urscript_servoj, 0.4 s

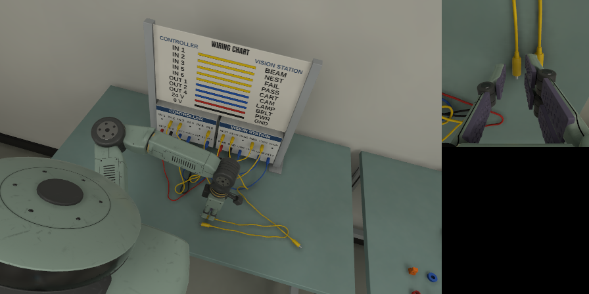R joints -34 106 84 129 73 91 -5, 534 -168 48, 0 12 -99, -100 -1 0, 24. Torso joints 612. Base. Camera -32 -233 1041, 66 8 -75, 24 -96 12
servoj([-0.5942, 1.8567, 1.4613, 2.2481, 1.2681, 1.5964, -0.0916])
rq_move(203)
set_torso([0.612])
set_base([0.000, 0.000, 0.0000])

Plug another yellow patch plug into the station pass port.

servoj([-0.5658, 1.8350, 1.5204, 2.2502, 1.3188, 1.5639, -0.1193])
set_base([0.000, 0.000, 0.0001])
